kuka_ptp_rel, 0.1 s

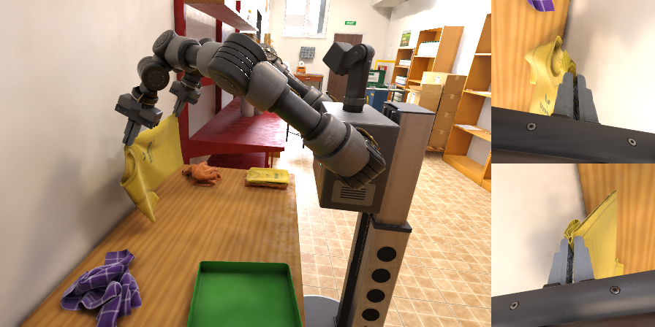R joints 128 9 -123 62 -68 26 53, 711 -174 1160, 42 1 -91, -91 -3 -42, 4. L joints 129 16 -121 67 -70 22 53, 699 228 1160, 42 1 -91, 91 2 42, 3. Torso joints 678. Base. Camera 254 981 1414, 13 -93 -36, -99 -15 4

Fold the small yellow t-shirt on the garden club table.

R: GRIP(1.2)
L: GRIP(0.0)
